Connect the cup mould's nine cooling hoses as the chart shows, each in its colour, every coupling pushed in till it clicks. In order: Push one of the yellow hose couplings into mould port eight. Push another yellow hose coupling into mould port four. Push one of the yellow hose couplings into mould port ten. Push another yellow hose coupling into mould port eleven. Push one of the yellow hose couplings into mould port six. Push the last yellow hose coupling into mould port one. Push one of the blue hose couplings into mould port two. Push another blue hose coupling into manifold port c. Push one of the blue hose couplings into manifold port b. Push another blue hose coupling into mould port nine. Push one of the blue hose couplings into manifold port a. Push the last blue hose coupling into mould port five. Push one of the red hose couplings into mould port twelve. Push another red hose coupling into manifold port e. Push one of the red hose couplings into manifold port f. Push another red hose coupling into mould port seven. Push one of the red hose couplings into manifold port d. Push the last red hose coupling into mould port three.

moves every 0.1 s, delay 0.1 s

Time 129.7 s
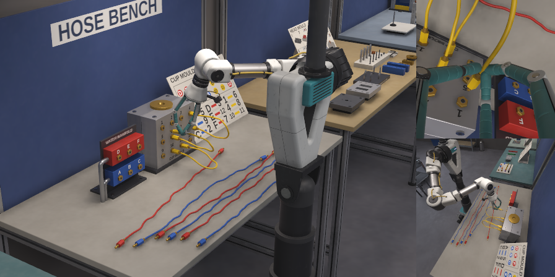C523 R478740823468594508444488418000t500487699i504501700m498501696e591680824

R486500503503505506500
R486499505
R487499506
R488499506
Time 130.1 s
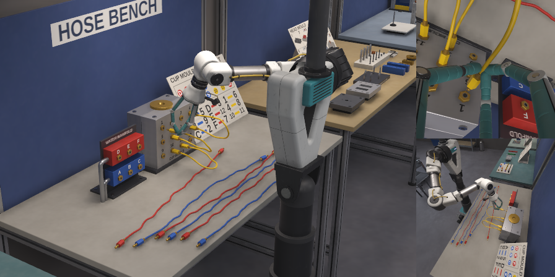C523 R474740824464593512442488420000t500487699i504501700m498501696e591681824

R488499506
R488498507
R487498507
R487497508
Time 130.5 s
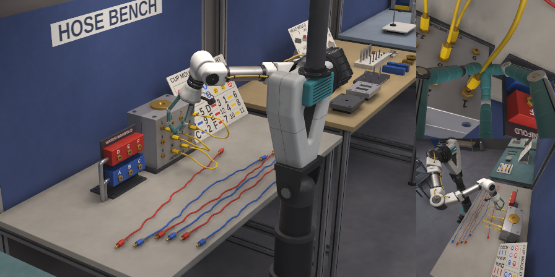C523 R470740827464592512441487420000t500487699i504501700m498502696e587682824

R485496509t500527489i466482480m526484486
R485497509t500531486i461479476m531481482
R486496509t500536483i456476471m535478478
R485496509t500540480i452473465m540476473
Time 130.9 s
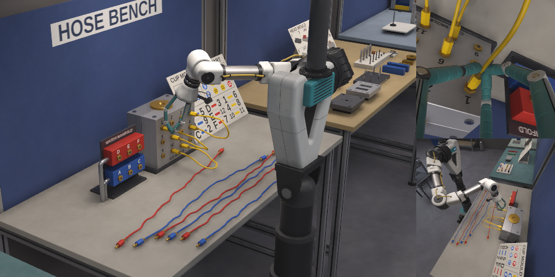C523 R467739828464593512441488420000t500487699i503501700m499502696e583682823

R488497507t500537482i455475469m537477476
hold
R492496505t500538481i453474467m538476475
R495497502t500539481i452474466m539476474
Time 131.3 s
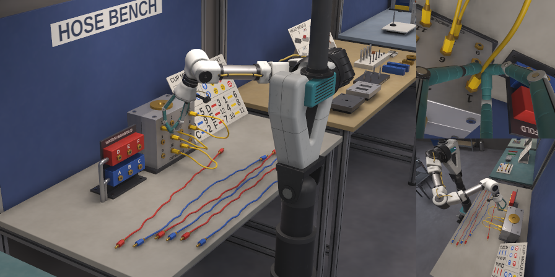C523 R467740829465593512441488420000t500487699i504501700m499502696e582682823

R498497500t500540480i451473465m540475473
R500498498t500541480i450473464m541475472
R500498498t500542479i449472463m542474471
Rt500540480i451473465m540475473
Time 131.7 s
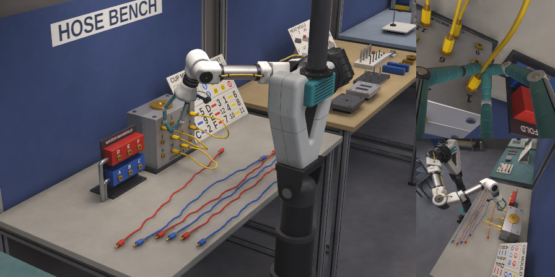C523 R467740829464593512441488420000t500488699i503501700m499502696e583682823

Rt500535483i457476471m535479478
R499498499t500535484
Rt500536483i456476470m536478477
Rt500537482i455475469m537478476
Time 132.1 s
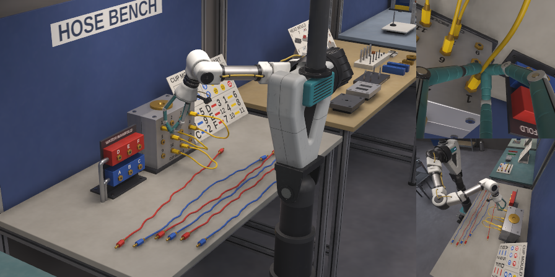C523 R467740828464592512441488420000t500488699i503501700m499502696e584682823

R500496499
R505487495t500523489i470484481m523486487
R513477491500501500500t500497498i502502496m494503500
R530471486499506499500t500479501i525516500m473515504
R548471481497512497500t500476501i530519500m469518504
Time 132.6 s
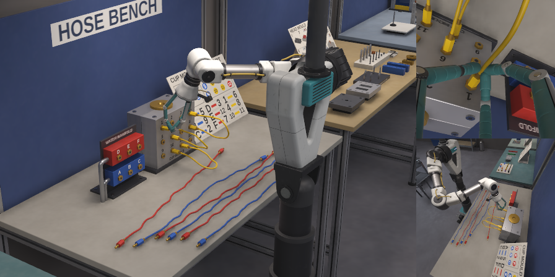C523 R468737828464592512441487421004t500486697i505502698m495502696e585681824

R561482480495518496500i524514502m478513503e542485505
R564497483494522495500t500495500i508505500
R563507486493525494500
R563511487493526494500i499500500
